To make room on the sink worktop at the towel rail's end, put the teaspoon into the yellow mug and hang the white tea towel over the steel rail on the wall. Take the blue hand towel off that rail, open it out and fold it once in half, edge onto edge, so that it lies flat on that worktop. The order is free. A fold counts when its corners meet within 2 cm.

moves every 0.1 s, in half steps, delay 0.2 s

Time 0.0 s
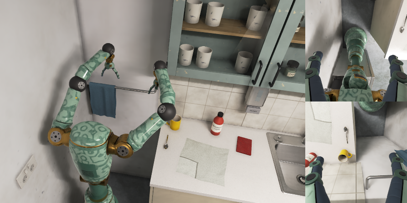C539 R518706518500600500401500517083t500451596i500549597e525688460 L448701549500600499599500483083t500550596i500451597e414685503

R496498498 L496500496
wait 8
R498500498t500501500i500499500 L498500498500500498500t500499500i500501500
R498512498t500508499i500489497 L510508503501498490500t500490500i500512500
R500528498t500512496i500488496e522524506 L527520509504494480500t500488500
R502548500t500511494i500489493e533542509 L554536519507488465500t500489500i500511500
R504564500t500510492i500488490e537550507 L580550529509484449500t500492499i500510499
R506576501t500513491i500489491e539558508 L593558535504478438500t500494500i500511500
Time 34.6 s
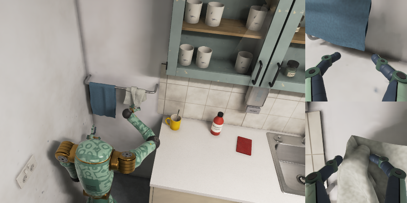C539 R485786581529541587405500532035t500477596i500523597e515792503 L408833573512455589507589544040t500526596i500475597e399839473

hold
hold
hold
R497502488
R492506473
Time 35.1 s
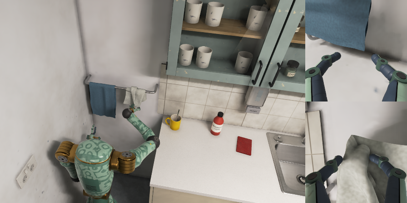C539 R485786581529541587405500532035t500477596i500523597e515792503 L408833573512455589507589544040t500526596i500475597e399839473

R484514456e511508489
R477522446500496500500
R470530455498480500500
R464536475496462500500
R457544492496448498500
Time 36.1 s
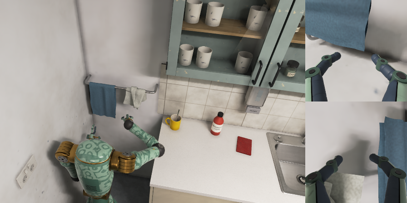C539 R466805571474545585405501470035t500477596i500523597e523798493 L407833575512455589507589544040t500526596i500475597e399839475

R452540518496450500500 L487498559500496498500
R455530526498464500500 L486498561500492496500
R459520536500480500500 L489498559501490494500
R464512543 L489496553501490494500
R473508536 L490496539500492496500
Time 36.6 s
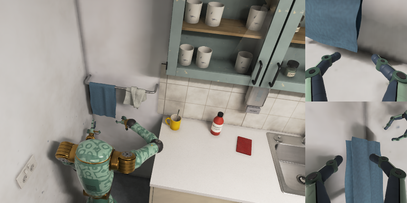C539 R452816580443547567424500435035t500477596i500523597e518794500 L404833593505454589508589545040t500526596i500475597e400834492

R482504520 L494498524500494496500
R491500507 L497498510498496498500
hold
R498498496
hold
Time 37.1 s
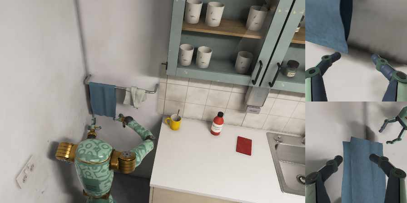C539 R449817584443547567424500435035t500477596i500523597e512794505 L403833598501455589508589545040t500526596i500475597e401829500

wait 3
L501496494
hold
hold
L498498498
hold
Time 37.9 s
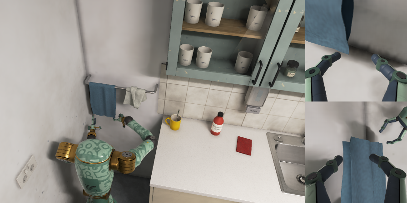C539 R449817584443547567424500435035t500477596i500523597e512794505 L403833597501455589508589545040t500526596i500475597e402830499

R498498498 L500496498
R496502502 L500492500
R491506507 L502486504
R487512513 L503480510
R482514518 L503474512
R478516522 L503468510
R478516520 L503470506
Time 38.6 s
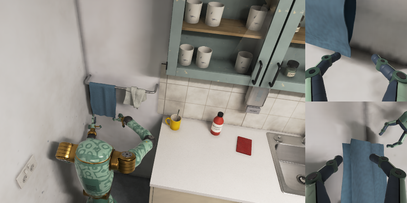C539 R447819587443547567424500435035t500477596i500523597e508794507 L403830599501455589508589545040t500526596i500475597e402829501

R482514516 L502474502
R487510511 L500478500
R489504505 L500486500
R494500501 L500492498
hold
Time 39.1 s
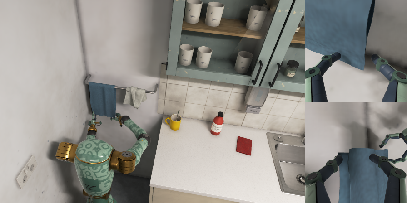C539 R442824593443547567424500435035t500477596i500523597e500795510 L404824601501455589508589545040t500526596i500475597e402829501

hold
Rt500505500i500495500 Lt500495500i500505500
L498496498
Rt500505500i500495500 Lt500495500
Rt500505500i500495500 Lt500495500i500505500
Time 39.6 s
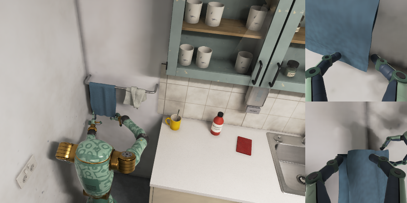C539 R442824593443547567424500435027t500481596i500519597e499795510 L404823601501455589508589545032t500522596i500478597e402829501

Rt500505500i500495500 Lt500495500i500505500
Rt500505500i500495500 Lt500495500i500505500
Rt500505500i500495500 Lt500495500i500505500
R498498496t500505500i500495500 Lt500495500i500505500
Rt500505500i500495500 Lt500495500i500505500
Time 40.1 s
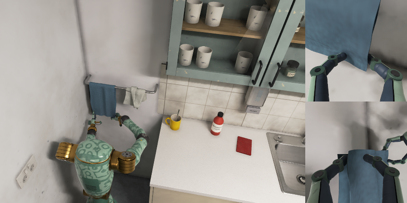C539 R442824593443547567424500435015t500487596i500513597e499795510 L404823602501455589508589545020t500515596i500484597e402829501

Rt500505500i500495500 Lt500495500i500505500
Rt500505500i500495500 Lt500495500i500505500
Rt500505500i500495500 Lt500495500i500505500
Rt500505500i500495500 Lt500495500i500505500
Rt500505500i500495500 Lt500495500i500505500
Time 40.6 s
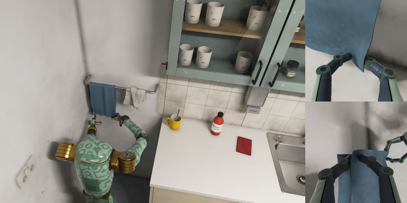C539 R442824593443547567424500435001t500495596i500506597e499795510 L404823602501455589508589545006t500508596i500491597e402829501

Rt500506499i500493499 Lt500495500i500505500
Rt500507499i500492499 Lt500495500i500506500
Rt500505499 Lt500494499i500507499
Rt500518489i500474483 Lt500493499i500509499
Rt500531473i500461458 Lt500495498i500507497
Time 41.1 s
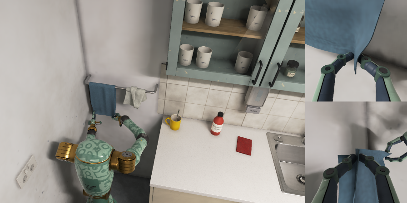C539 R442824593443547567424500435000t500496599i500506599e499795510 L404823602501455589508589545001t500504598i500492599e402829501

Rt500536459i500461437 Lt500480487i500528481
Rt500534461i500461439 Lt500468472i500540457
Rt500531464i500462441 Lt500464459i500540438
Rt500528469 Lt500465460i500540439
hold
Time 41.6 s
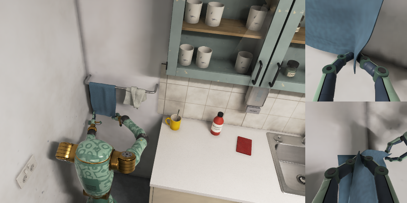C539 R442824593443547567424500435000t500503593i500505597e499795510 L404823602501455589508589545000t500503598i500493598e402829501

Lt500465462i500541441
Li500541442
Li500541443
hold
hold
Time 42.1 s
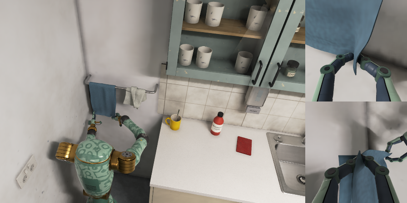C539 R442824593443547567424500435000t500504593i500505598e499795510 L404823602501455589508589545000t500503596i500493597e402829501

R501498494
hold
hold
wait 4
R499494492498502504500 L501496494
R499490488495504508500 L499492490
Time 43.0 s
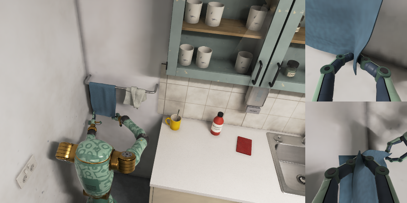C539 R442824593443547567424500435000t500504593i500505598e499795510 L404823602501455589508589545000t500503596i500493597e402829501

R500484482489508513500 L498484482
R498478476484512519500 L496478476498502502500
R497472472482514526500 L495474469496502502500
R497468468477518532500 L495470465496502500500
R499468466475520532500t500527471 L495468461494500499500
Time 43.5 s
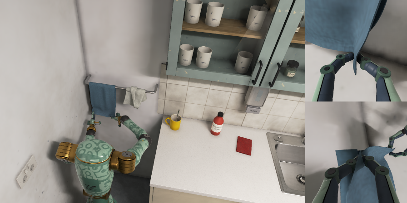C539 R442818588441545567420477445000t500504593i500505598e504796508 L403818596502457590508590543000t500503596i500493597e401832495

R497466466475520532500 L495468461494500501500
R497466466473520534500e517508488 L495468461496500502500
R497468466475520534500e515508489 L493470463496500500500
R499472470479518528500e509510489 L495472469
R498478476482514522500e505510490 L496476476498500502500
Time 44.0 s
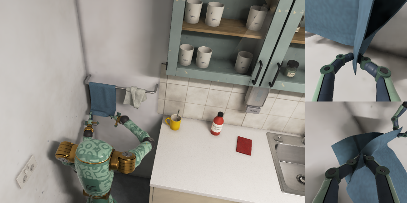C539 R441811580440543567423445467000t500505593i500506598e509799504 L401811587502461592507592539000t500503596i500493597e400837485

R499484484487510515500e500508496 L496484482
R499490490493506509500 L497492488
L499494494
R498498496500500502500
hold
